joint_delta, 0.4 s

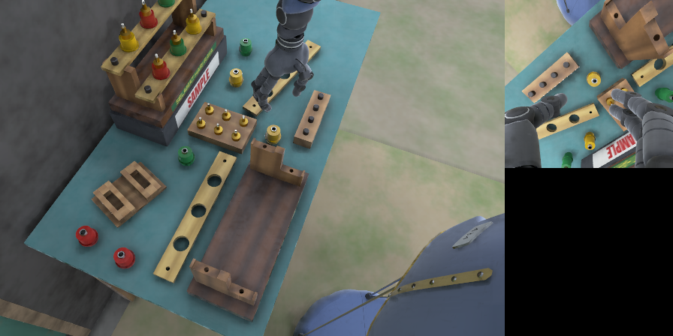R joints 123 38 -121 118 -68 17 98, 678 -191 179, 1 2 -100, 36 93 3, 75, tips 0 -49 177, 15 48 178, -15 48 178. Torso joints 630. Base. Camera 289 363 944, 33 -38 -86, -73 -68 2

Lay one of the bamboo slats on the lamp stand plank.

R482527480454491481591501t500500500i500500500m500500500
